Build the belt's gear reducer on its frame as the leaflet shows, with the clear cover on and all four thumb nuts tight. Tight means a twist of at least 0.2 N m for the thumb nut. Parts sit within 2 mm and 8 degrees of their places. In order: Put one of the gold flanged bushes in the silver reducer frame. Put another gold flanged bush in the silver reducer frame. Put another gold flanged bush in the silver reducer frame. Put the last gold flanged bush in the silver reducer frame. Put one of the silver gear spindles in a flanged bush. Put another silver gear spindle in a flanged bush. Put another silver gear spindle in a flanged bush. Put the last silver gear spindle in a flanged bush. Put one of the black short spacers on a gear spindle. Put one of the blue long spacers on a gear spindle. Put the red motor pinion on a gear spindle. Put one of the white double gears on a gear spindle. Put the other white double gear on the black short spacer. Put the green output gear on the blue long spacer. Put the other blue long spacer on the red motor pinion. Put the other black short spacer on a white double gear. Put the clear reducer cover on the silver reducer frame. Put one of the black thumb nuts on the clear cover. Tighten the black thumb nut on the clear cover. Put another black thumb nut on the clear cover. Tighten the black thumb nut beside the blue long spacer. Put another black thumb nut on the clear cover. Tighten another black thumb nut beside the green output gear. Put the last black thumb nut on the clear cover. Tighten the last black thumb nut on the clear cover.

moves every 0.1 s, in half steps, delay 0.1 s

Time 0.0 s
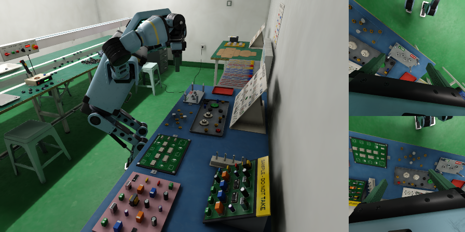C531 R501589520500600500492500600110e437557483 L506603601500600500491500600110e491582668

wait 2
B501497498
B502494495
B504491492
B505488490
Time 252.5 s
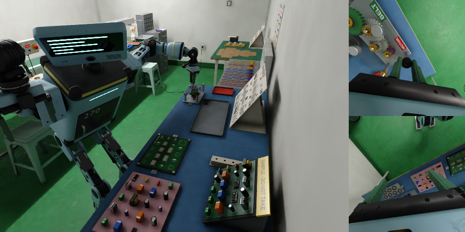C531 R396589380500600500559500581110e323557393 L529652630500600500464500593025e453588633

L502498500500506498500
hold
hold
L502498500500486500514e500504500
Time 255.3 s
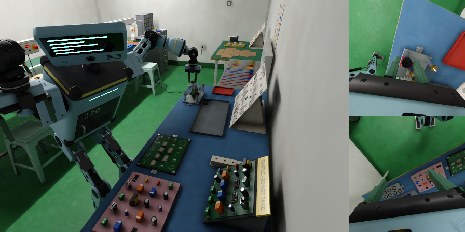C531 R396589380500600500559500581110e323557393 L530652630500600499600500497036e457572626

L498500500502398502500e507480487
L500500500502398500500
L500500500500396500500
L500500500500396500500
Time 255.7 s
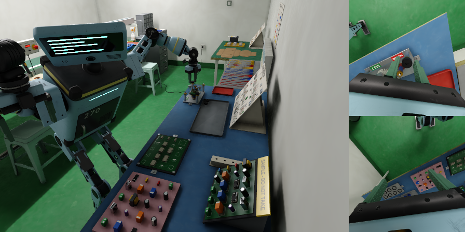C531 R396589380500600500559500581110e323557393 L530652630500600500573500568036e459567623

L500500500500402500500e510480483
L500500500500428500500
L500500500500460500483
L500500500500494500500
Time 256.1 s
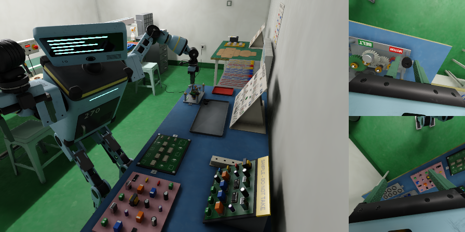C531 R396589380500600500559500581110e323557393 L530652630500600500527500596028e461563620

L500500500500524500500
L500500500500560500500
L500500500500590500500e488524521
L500500500498602500500
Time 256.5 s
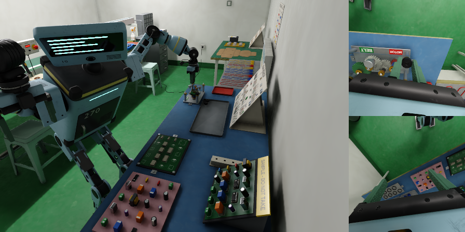C531 R396589380500600500559500581110e323557393 L530652630500600500563500577026e459566622

L500500500498602500490
L500500500500602500500
L500500500500602500500e488526517
L500500500498602500500
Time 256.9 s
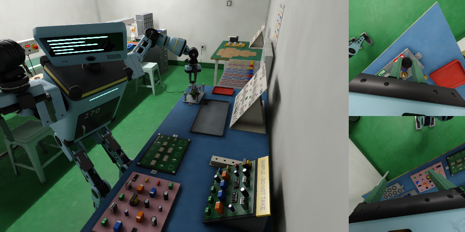C531 R396589380500600500559500581110e323557393 L530652630500600500599500511026e457571626

L500500500498602498500
L500500500500604498500
L500500500500604500500
L500500500498602500500e493522511
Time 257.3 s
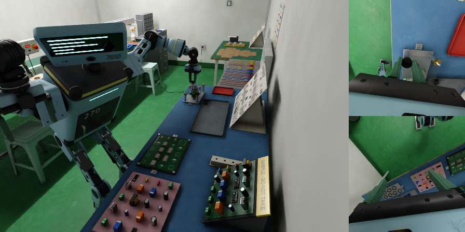C531 R396589380500600500559500581110e323557393 L530652630500600500578500438026e456575628

L500500500498602498500
L500498500498602498500
L500498500498602498500
L500498500498604498500e495518509
